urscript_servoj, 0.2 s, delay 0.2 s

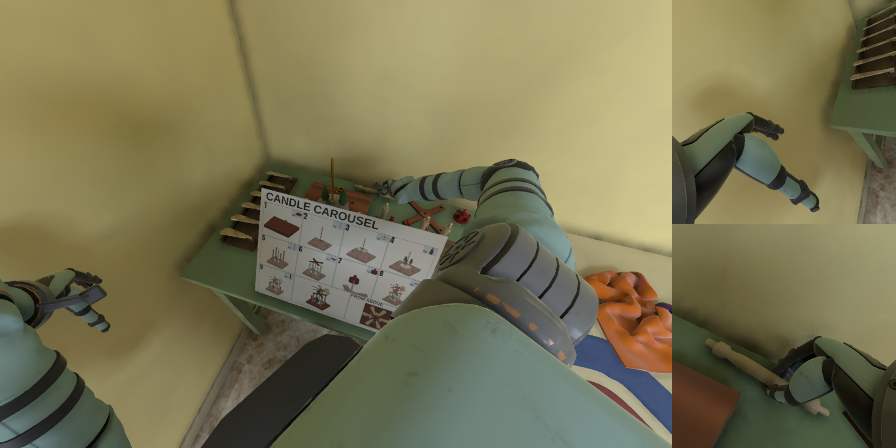R joints 20 79 -57 75 19 -31 144, 438 -635 15, 41 8 -91, 43 -90 11, 13, tips 13 26 105, 20 51 106, 6 51 106. L joints 31 1 -6 128 65 -159 81, 440 154 227, 0 0 -100, -100 0 0, 81, tips 13 10 103, 18 -89 104, 3 -90 105. Torso joints 305. Base. Head -41 49. Camera 84 -53 628, 45 -43 -78, -66 -75 4
servoj([0.3492, 1.3783, -0.9898, 1.3009, 0.3270, -0.5430, 2.5128]) # right
rq_move(215) # right
set_thumb([0.013, 0.026, 0.105]) # right
set_index([0.020, 0.051, 0.106]) # right
set_middle([0.006, 0.051, 0.106]) # right
servoj([0.5324, 0.0144, -0.1009, 2.2262, 1.1302, -2.7721, 1.4180]) # left
rq_move(0) # left
set_thumb([0.013, 0.010, 0.103]) # left
set_index([0.018, -0.089, 0.104]) # left
set_middle([0.003, -0.090, 0.105]) # left
set_torso([0.305])
set_base([0.000, 0.000, 0.0000])
set_head([-0.7189, 0.8501])

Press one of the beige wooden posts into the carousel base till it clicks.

servoj([0.3483, 1.3742, -0.9892, 1.2976, 0.3227, -0.5426, 2.5135]) # right
rq_move(255) # right
set_thumb([0.013, 0.033, 0.103]) # right
set_index([0.020, 0.046, 0.105]) # right
set_middle([0.005, 0.047, 0.105]) # right
set_base([0.000, 0.000, 0.0001])
